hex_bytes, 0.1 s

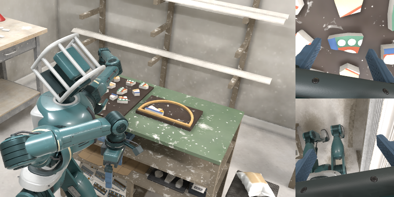R -48 828 909, 0 100 0, -21 0 -98, 110. L -205 1068 2032, 0 100 0, 72 0 -69, 82. Base. Camera 1965, 4 50 87, 100 -8 0

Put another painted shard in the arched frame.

800800800800800800000800800800800800800402800800800
